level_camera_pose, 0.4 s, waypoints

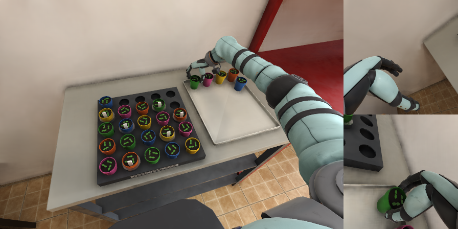R 122 496 602, 0 100 0, -87 0 49, 47, tips 13 8 104, 17 69 105, 4 66 106. L -454 291 192, 0 100 0, 54 0 -84, 68, tips 13 1 105, 18 -80 106, 3 -80 106. Base. Head -18 48. Camera 554, 2 79 61, 100 -2 0
R531624401500600500413500549047t500500500i500500500m500500500 L387573298500600500554500416068t500500500i500500500m500500500 B500500500 E500500

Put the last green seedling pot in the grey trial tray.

R531623401500600500413500549029t501520498i500487499m500494498 L387573298500600500554500416069
